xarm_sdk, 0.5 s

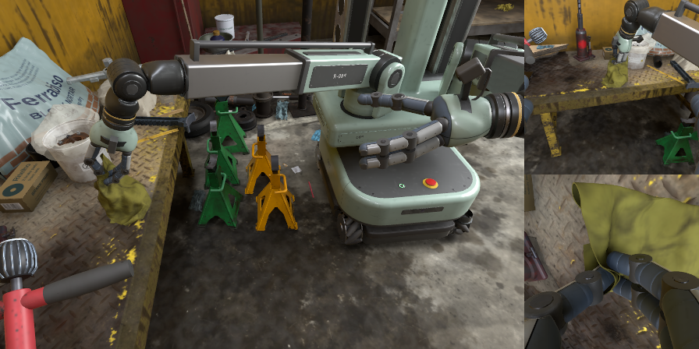R 369 -880 555, 7 -48 -88, -13 87 -48, 0, tips 0 -5 146, 12 4 147, -12 6 148. L 540 -370 759, -27 -95 -18, -96 28 0, 126, tips 0 75 145, 12 -74 147, -12 -74 147. Camera 916 -546 1024, -73 3 -68, 8 100 -4
right.set_servo_cartesian([368.8, -880.4, 555.2, -151.2, 0.0, -171.6])
right.set_gripper_position(0)
right.move_thumb(0.0, -5.3, 146.4)
right.move_index(11.5, 4.3, 147.0)
right.move_middle(-11.5, 6.3, 147.8)
left.set_servo_cartesian([540.4, -369.9, 759.3, -179.9, -79.8, -106.2])
left.set_gripper_position(850)
left.move_thumb(0.0, 75.1, 145.5)
left.move_index(11.5, -74.1, 146.5)
left.move_middle(-11.5, -74.1, 146.5)

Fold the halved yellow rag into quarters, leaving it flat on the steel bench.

right.set_servo_cartesian([368.4, -901.1, 537.1, -147.9, 0.3, -171.6])
right.move_thumb(0.0, 18.9, 132.7)
right.move_index(11.5, -13.5, 137.5)
right.move_middle(-11.5, -13.8, 137.8)
left.set_servo_cartesian([540.6, -369.8, 759.2, -179.9, -79.8, -106.3])
